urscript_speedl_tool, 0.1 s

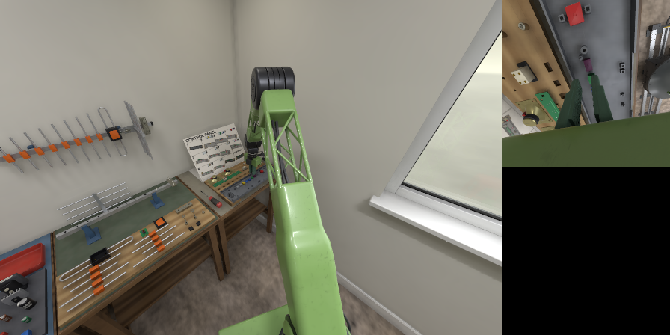R 7 666 904, 0 100 0, 71 0 -70, 18. Base. Camera 701, 0 56 83, 100 0 0

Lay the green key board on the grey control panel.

speedl(in_tool([-0.174, -0.125, -0.005, 0.00, 0.00, 0.00]), a=5)
rq_move(199)
set_base([0.000, 0.000, 0.00])
